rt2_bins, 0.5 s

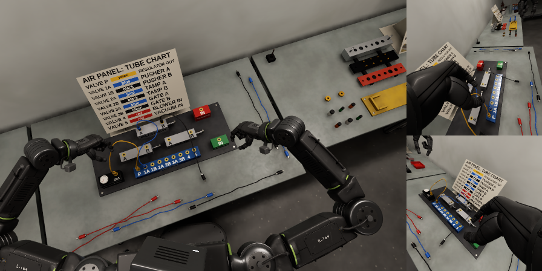R 431 -220 379, -25 35 -90, 82 58 0, 14, tips 12 21 105, 13 58 105, 5 37 62, -8 34 56, -18 33 50. L 434 217 379, -24 -34 -91, -82 57 0, 14, tips 12 -21 105, 13 -58 105, 5 -37 62, -8 -34 55, -18 -33 50. Base. Camera 160 -85 1220, 35 -3 -94, -9 -100 -1

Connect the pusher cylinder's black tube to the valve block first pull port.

0 128 128 128 128 128 128 209 128 128 128 128 128 128 128 128 128 128 128 128 128 128 128 135 75 75 121 132 113 211 128 128 128 128 128 128 128 128 128 128 128 128 128 128 128 128 128 128
